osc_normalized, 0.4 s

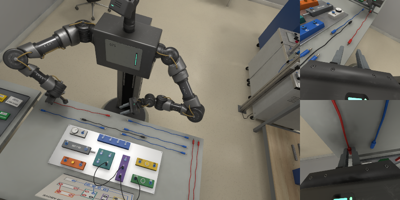R 361 -439 847, 3 -49 -87, 100 7 0, 12. L 297 55 891, 35 -79 -50, -91 -41 0, 39. Base. Camera 885 224 1986, -56 0 -83, -24 96 16

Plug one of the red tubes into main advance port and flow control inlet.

[-0.007, 0.236, 0.264, 0.331, 0.064, 0.040, 0.99, 0.000, 0.000, 0.000, 0.000, 0.000, 0.000, 0.30, 0.000, 0.000, 0.000]
